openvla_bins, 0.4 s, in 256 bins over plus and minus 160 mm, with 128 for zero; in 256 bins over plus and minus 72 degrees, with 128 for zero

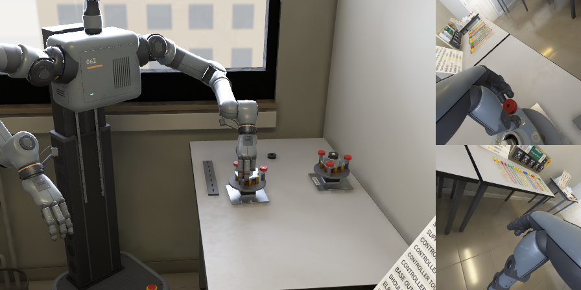R -440 210 1316, -1 92 40, 71 29 -64, 96, tips 17 -13 122, 29 106 123, 6 107 125, -18 107 121. L 85 99 1696, -3 91 42, -4 -42 91, 34, tips 17 -21 123, 26 -72 125, 6 -72 125, -13 -40 66. Base. Camera 883, 1 -92 -40

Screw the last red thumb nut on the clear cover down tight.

128 128 128 128 128 128 255 128 128 128 128 128 128 128 128 128 128 128 128 129 128 127 130 56 96 76 128 125 127 128 130 127 128 129 127 128 128 128 128 128 128
